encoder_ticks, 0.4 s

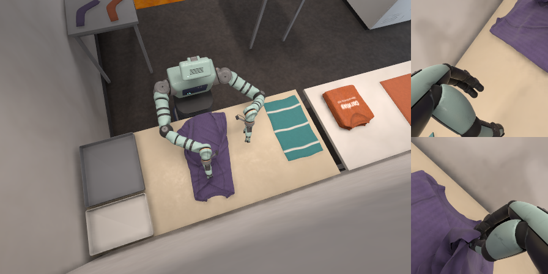R joints 98 33 -66 64 67 -85 91, 749 -77 96, 17 -3 -99, 97 -17 17, 0, tips 12 39 102, 18 48 105, 4 43 103. L joints 63 60 -17 112 96 -115 74, 577 244 142, 0 0 -100, -99 17 0, 53, tips 13 -6 104, 18 -72 105, 3 -72 105. Torso joints 137. Base. Camera 937 -197 1430, -32 12 -94, 29 96 3
3167,2423,1296,2772,2814,1078,3083,0,12,39,102,18,48,105,4,43,103,2763,2728,1856,3319,3145,735,2887,53,13,-6,104,18,-72,105,3,-72,105,137,0,0,2048

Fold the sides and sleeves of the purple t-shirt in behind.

3175,2342,1270,2673,2794,1120,3074,0,15,52,96,17,35,100,4,42,102,2761,2727,1856,3318,3143,737,2885,53,13,-6,104,18,-72,105,3,-72,105,137,0,0,2048
